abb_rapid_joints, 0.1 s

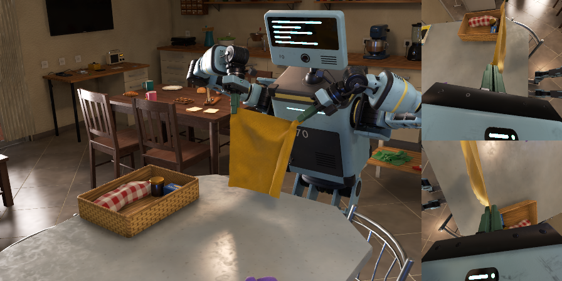R joints 141 39 -83 106 104 -89 -21, 467 -127 1256, 37 20 -91, 92 0 38, 2. L joints 133 56 -82 108 124 -62 -43, 468 141 1268, 26 -73 -64, -93 -1 -37, 2. Torso joints 457. Base. Camera 1781 793 1685, -74 -59 -32, -61 79 -3
T_ROB_R: MoveAbsJ [140.9,39.0,-83.2,106.1,104.0,-88.8,-21.3], vmax, fine, tool0;
T_ROB_R: g_MoveTo 1.8;
T_ROB_L: MoveAbsJ [133.1,56.5,-81.9,108.3,123.7,-62.0,-42.9], vmax, fine, tool0;
T_ROB_L: g_MoveTo 1.7;
Set_torso [457.3];
Set_base [0.0,0.0,0.0];

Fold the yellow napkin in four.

T_ROB_R: MoveAbsJ [140.8,39.3,-83.2,106.0,104.1,-89.1,-21.7], vmax, fine, tool0;
T_ROB_R: g_MoveTo 0.2;
T_ROB_L: MoveAbsJ [133.5,56.6,-82.0,107.9,123.4,-63.1,-43.2], vmax, fine, tool0;
T_ROB_L: g_MoveTo 0.0;
Set_base [-0.1,-0.1,0.0];
